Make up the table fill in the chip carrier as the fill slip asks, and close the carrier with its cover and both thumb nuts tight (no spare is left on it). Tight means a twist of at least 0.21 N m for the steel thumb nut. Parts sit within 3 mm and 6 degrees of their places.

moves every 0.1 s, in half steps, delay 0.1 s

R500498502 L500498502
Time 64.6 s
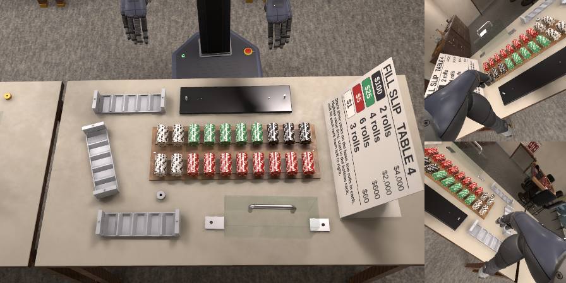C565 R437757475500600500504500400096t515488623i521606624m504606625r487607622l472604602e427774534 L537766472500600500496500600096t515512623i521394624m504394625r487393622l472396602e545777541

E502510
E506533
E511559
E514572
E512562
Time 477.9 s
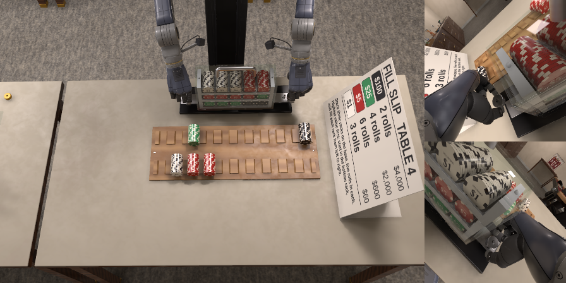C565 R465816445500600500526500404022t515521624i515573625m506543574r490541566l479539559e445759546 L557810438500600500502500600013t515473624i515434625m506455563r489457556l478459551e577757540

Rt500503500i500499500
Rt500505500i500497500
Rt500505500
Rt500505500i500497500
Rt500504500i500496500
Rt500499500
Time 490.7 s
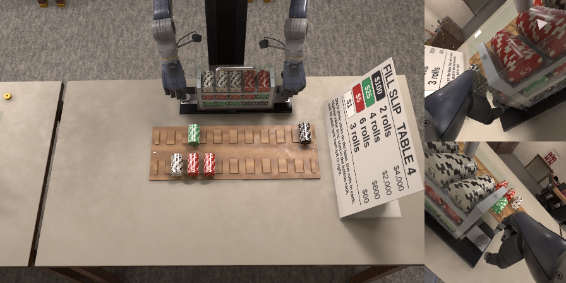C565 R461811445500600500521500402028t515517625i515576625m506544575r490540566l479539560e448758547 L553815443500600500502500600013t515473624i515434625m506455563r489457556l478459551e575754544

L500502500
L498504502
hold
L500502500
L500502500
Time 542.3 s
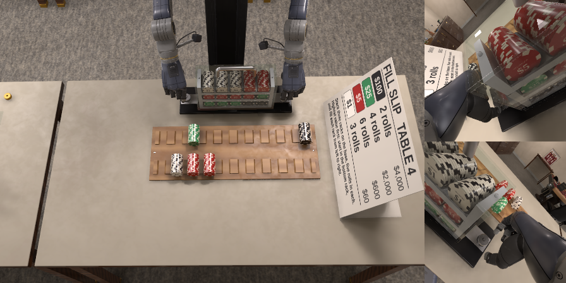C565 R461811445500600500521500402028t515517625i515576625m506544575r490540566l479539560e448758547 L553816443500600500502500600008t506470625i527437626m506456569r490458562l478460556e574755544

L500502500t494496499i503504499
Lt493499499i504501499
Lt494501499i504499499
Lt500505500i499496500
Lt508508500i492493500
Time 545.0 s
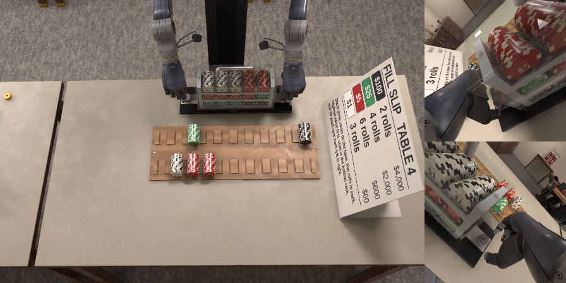C565 R461811445500600500521500402028t515517625i515576625m506544575r490540566l479539560e448758547 L553816443500600500502500600019t510477624i520430625m506456569r490458562l478460556e574755544

Lt507495499i495505499
Lt503489498i500511498
Lt501487498i502513498
Lt498489498i502512498
hold
Lt497490498i502511497
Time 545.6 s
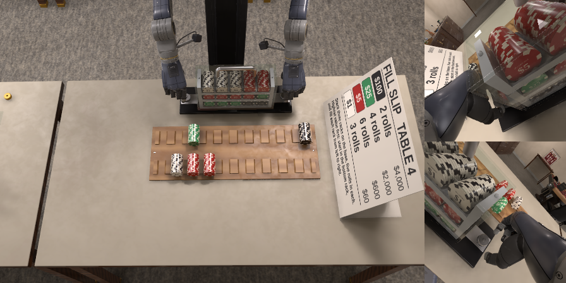C565 R461811445500600500521500402028t515517625i515576625m506544575r490540566l479539560e448758547 L553816443500600500502500600014t515473624i516434625m507456569r490458562l478460556e574755544

Li503511497
Lt497489498
Lt497489497i504511497
Lt496488497
hold
Li502512496
Lt496500500i502500500
Lt495503500i503497500
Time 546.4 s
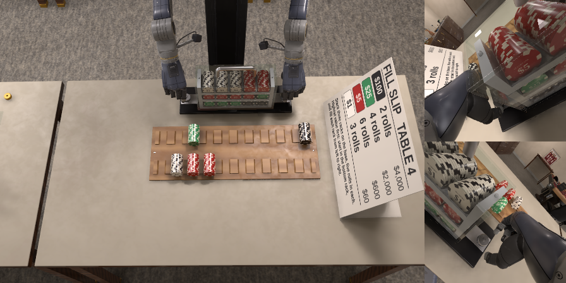C565 R461811445500600500521500402028t515517625i515576625m506544575r490540566l479539560e448758547 L553816443500600500502500600013t513473624i521434625m506456569r490458562l478460556e574755544

L498500500500502500500t496504500i502496500
Lt500503499i499497499
L500500500t505503500i495498500
Lt508502500i492499500
Lt508501500
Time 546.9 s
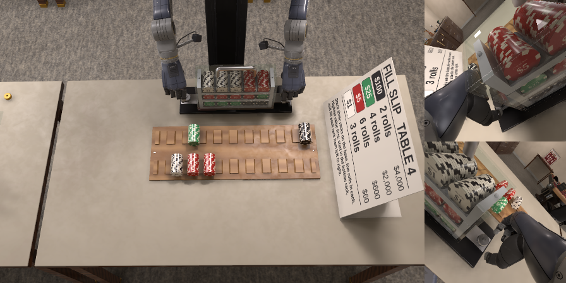C565 R461811445500600500521500402028t515517625i515576625m506544575r490540566l479539560e448758547 L553816443500600500503500600019t511477624i519430625m506456569r490458562l478460556e575755544

Lt504497499i497503499
Lt501491499i500509499
Lt500487498i501513498
Lt498488498i502512498
hold
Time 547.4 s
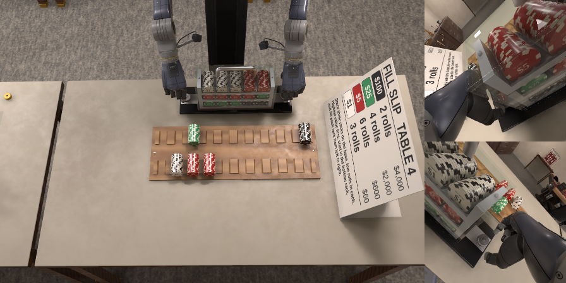C565 R461811445500600500521500402028t515517625i515576625m506544575r490540566l479539560e448758547 L553816443500600500503500600014t516473624i515434625m507456569r490458562l478460556e575755544

Lt498490498
hold
Lt498490498
Li502511497
Lt497489498
Li503511497
hold
Lt498500500i501501500
Lt498503500i501498500
Lt498504500i501496500
Lt500503499i500497499
Lt502502499i498498499
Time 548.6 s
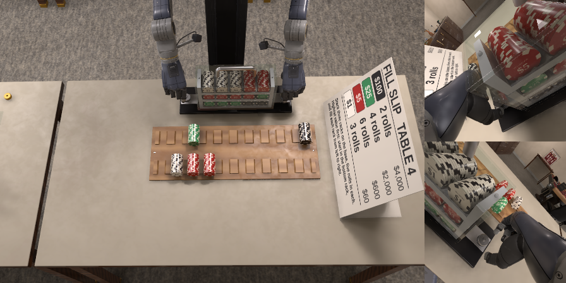C565 R461811445500600500521500402028t515517625i515576625m506544575r490540566l479539560e448758547 L553816443500600500503500600019t513477624i519430625m506456569r490458562l478460556e575755544

Lt504501500i496499500
Lt504501500
Lt503498500i498502500
Lt501493499i500507499
Lt500488498i501512498
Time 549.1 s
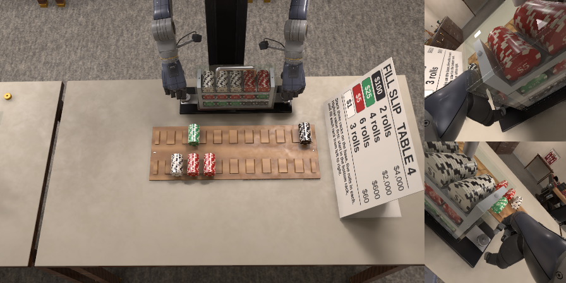C565 R461811445500600500521500402028t515517625i515576625m506544575r490540566l479539560e448758547 L553816443500600500503500600017t517476624i515431625m507456569r490458562l478460556e575755544

Lt500487498i502513498
Lt498489498
hold
Lt498490498
hold
hold
Li502511497
Lt498489497
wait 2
Lt500493498i501507498
Lt500500499i501501499
Lt499504500i500496500
Lt499504500
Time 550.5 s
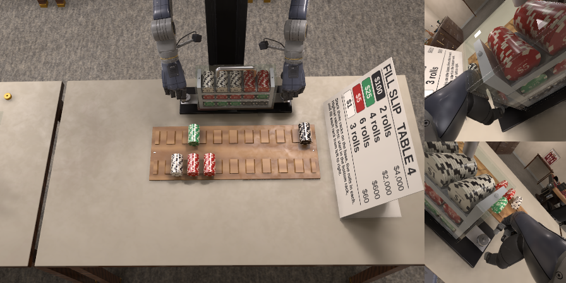C565 R461811445500600500521500402028t515517625i515576625m506544575r490540566l479539560e448758547 L553816443500600500503500600016t516475624i516432625m507456569r490458562l478460556e575755544

hold
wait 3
Lm500500502r500501501l500500501
Li499499500m500501505r500502504l500500502
hold
Lt500496500i499504500l501501502
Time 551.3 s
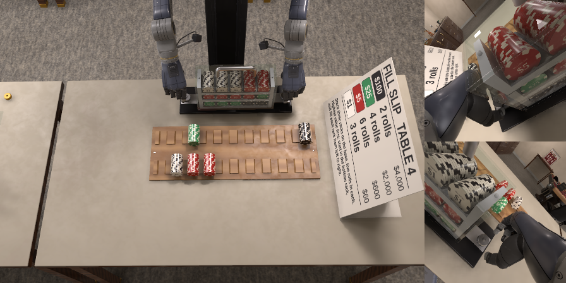C565 R461811445500600500521500402028t515517625i515576625m506544575r490540566l479539560e448758547 L553816443500600500503500600020t515478624i515429625m507456573r490460565l478460558e575755544

Li500504500
Li500505500
Lt500497500i500505500
Lt500499500i500503499
Lt501494499i501506498m500500498r500499498l500500499
Lt501490498i502510497m500500497r500500497l500500497
hold
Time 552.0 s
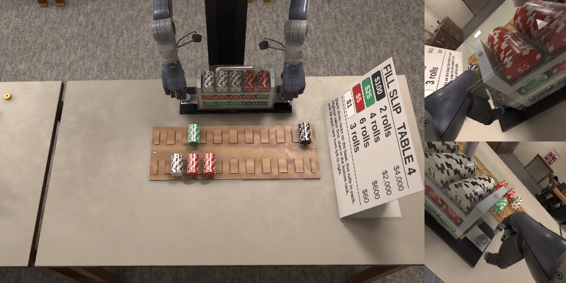C565 R461811445500600500521500402028t515517625i515576625m506544575r490540566l479539560e448758547 L553816443500600500503500600014t515474624i515433625m507457573r490460565l479461559e575755544

Lt501490498i501511498m500500497r500500497
Lm500500497r500500497l501499498
Lm500500497l501499498
Lm500500497r500500497l501499498
L500500502m500500497l500500498
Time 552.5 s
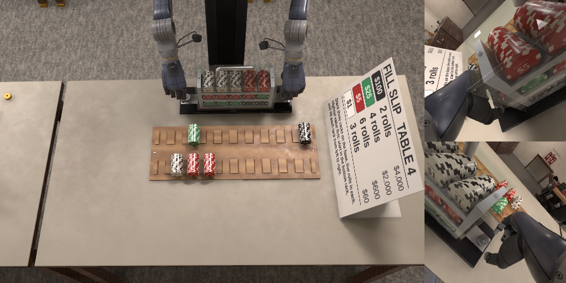C565 R461811445500600500521500402028t515517625i515576625m506544575r490540566l479539560e448758547 L553816443500600500503500600013t515474624i515434625m507457569r490460561l479460555e575755544

Lt501489497m500500497r500499497l500500498
hold
Lm500500497r500499498l500499498
hold
hold
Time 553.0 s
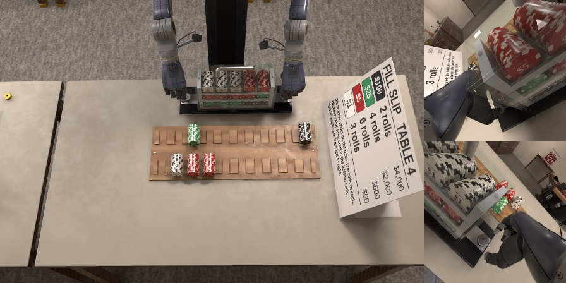C565 R461811445500600500521500402028t515517625i515576625m506544575r490540566l479539560e448758547 L553816443500600500503500600013t515473624i515434626m507457564r490459557l478459552e575754544

Li502511497m500499499r500499499l500499499
hold
hold
Lt501490498m500499500r499499499
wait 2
Lt501493498i501507498m500501501r500501501l500500501
Lt500504500i500496500m500501502r501501502
Lt500505500i500495500m500501503r501501503l500501502
Lm500500503r500500503l501501502
Lt501502500i499498500l501501502
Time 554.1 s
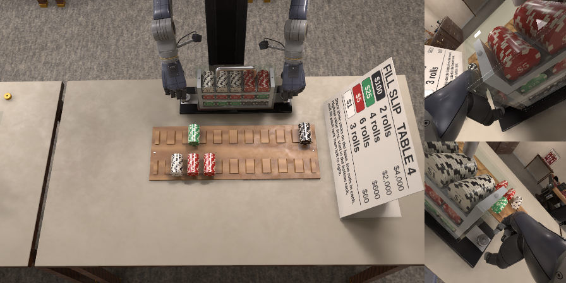C565 R461811445500600500521500402028t515517625i515576625m506544575r490540566l479539560e448758547 L553816443500600500503500600020t515477624i516429625m507456566r490459559l478459553e575754544

Lt502501500m500500502r500500502
Lt502499500i499501500l500500501
Lt501495499i500505499l500500501
Lt500488498i501512498m500500501r500500501
Lt500484497i502516497
Lt497487497i502515497m500500501l500500501
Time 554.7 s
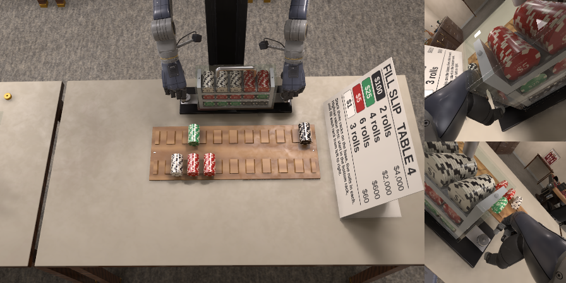C565 R461811445500600500521500402028t515517625i515576625m506544575r490540566l479539560e448758547 L553816443500600500503500600013t516473624i515433625m507456568r490459561l478459555e575754544

Lt497487497i503514497m500500501r500500501
Lt497487497i504514497
Lt496486497i505515496
Lt495485497i505515496
Lt494483497i505516496m500500501
Lt495483497i504517496
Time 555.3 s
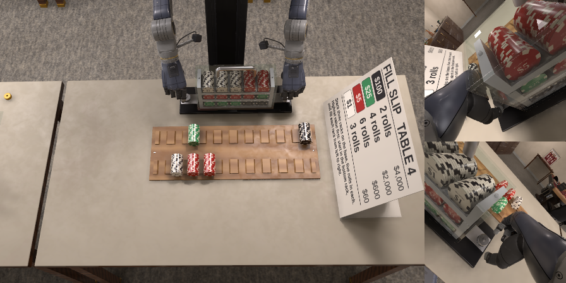C565 R461811445500600500521500402028t515517625i515576625m506544575r490540566l479539560e448758547 L553816443500600500503500600012t512472624i522434626m507456569r490459562l478459556e574754544

Lt495482497i502517496
Lt497482497i499517496
Lt491495499i503502500
Lt489497498i505499499
Lt490498498
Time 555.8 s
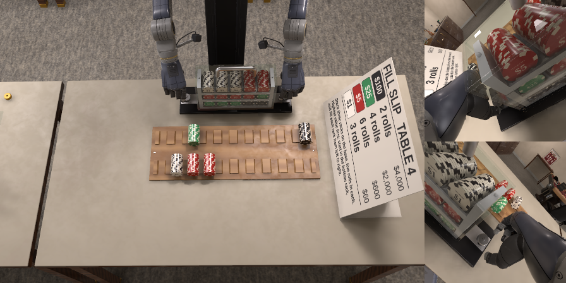C565 R461811445500600500521500402028t515517625i515576625m506544575r490540566l479539560e448758547 L553816443500600500503500600006t500468625i531439626m507456570r490459562l478459556e574754544

Lt499504499i500496499
L500498500t508508500i492492500
Lt515509500i485491500
Lt517507500i484494500
Lt512501500i490501500
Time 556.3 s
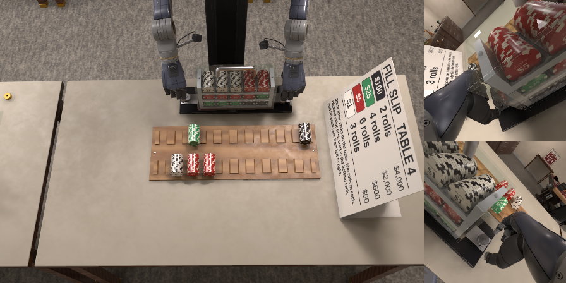C565 R461811445500600500521500402028t515517625i515576625m506544575r490540566l479539560e448758547 L553816443500600500503500600018t511476624i519429625m507456570r490459562l478459556e575754544

Lt506492498i497509499
Lt502485497i501515498
Lt498486497i502515497
Lt497487497
Lt497487497i503514496
Lt496486497i504514496
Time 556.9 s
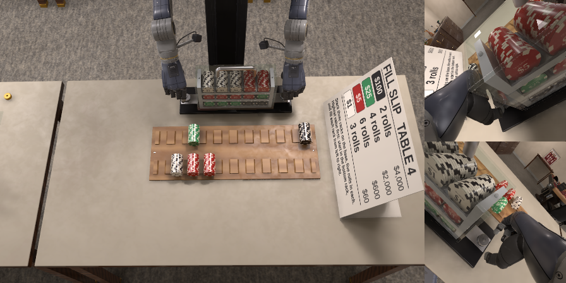C565 R461811445500600500521500402028t515517625i515576625m506544575r490540566l479539560e448758547 L553816443500600500503500600013t515473624i516433626m507456570r490459562l478459556e575754544

Lt495485497i505515496
Lt495484497i505515496
Lt495483497i504516496
Lt496482497i503517496
Li501517496
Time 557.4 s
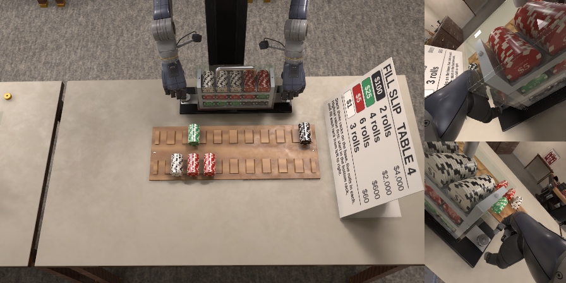C565 R461811445500600500521500402028t515517625i515576625m506544575r490540566l479539560e448758547 L553816443500600500503500600010t509471625i526435626m507456570r490459562l478459556e574754544

Lt491494499i505506499
Lt490497499i504501500
Lt490498499i505499500
Lt496502499i501497500
Lt505507500i495493500
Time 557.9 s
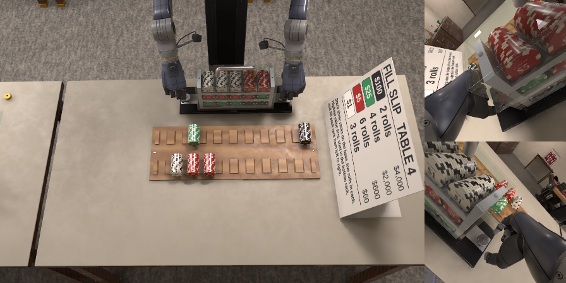C565 R461811445500600500521500402028t515517625i515576625m506544575r490540566l479539560e448758547 L553816443500600500503500600006t497468624i533438626m507456570r490459562l478459556e575754544

Lt513509500i487491500
Lt517508500i483493500
Lt514503499i487498499
Lt508495499i494505499
Lt503488498i500513498
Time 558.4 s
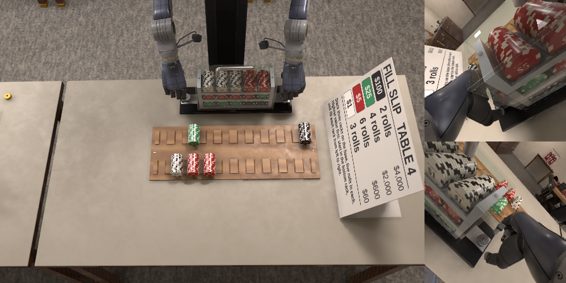C565 R461811445500600500521500402028t515517625i515576625m506544575r490540566l479539560e448758547 L553816443500600500503500600017t516476624i515431625m507456570r490459562l478459556e575754544

Lt501485497i502515497
Lt498487497i502514497
Lt497487497i503514497
Lt496486497i504514496
Lt496485497i505515496
Lt495484497i505515496
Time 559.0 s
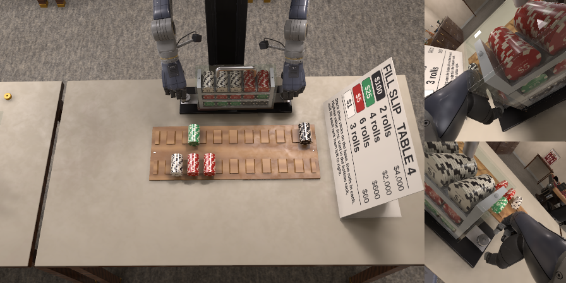C565 R461811445500600500521500402028t515517625i515576625m506544575r490540566l479539560e448758547 L553816443500600500503500600013t513472624i518434626m507456570r490459562l478459556e575754544

Lt495483497i504516496
Lt495482497i503517496
Lt497482497i502517496
Li500517495
Lt491496498i504503499
